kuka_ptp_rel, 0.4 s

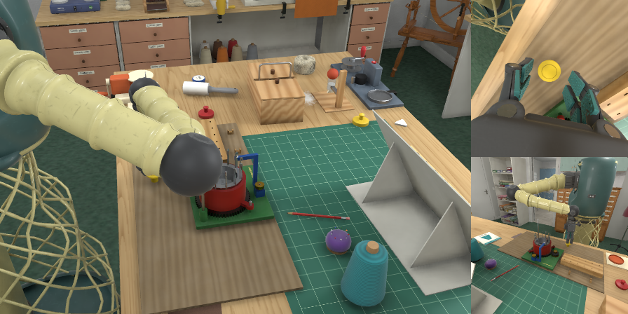R joints 74 51 76 139 -117 -81 167, 429 -131 77, 0 -1 -100, 97 26 -1, 66. Torso joints 843. Base. Camera 219 -1276 919, 31 75 -58, 92 -38 0

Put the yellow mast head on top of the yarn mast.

PTP_REL {A1 -0.24, A2 -0.09, A3 -0.28, A4 -0.22, A5 -0.41, A6 0.21, A7 0.01}
